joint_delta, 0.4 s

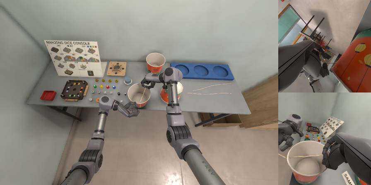R joints 38 -7 73 47 -91 -41, 602 -39 964, -17 38 -91, 52 82 25, 0, tips 13 42 108, 21 48 109, 5 45 62, -12 43 56, -28 40 51. L joints 17 1 64 -105 102 -36, 463 0 933, 33 -94 5, 83 32 45, 4, tips 15 -33 108, 22 -60 109, 5 -43 74, -11 -40 66, -27 -37 60. Torso joints 502. Base. Head 0 62. Camera 224 0 1596, 47 0 -88, 0 -100 0

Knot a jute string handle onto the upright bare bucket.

Rt502506497i499493496m500500500r500500500l500499501 L505481491515485589501t500500500i500499500m500500500r500500499l500499499 B500500500
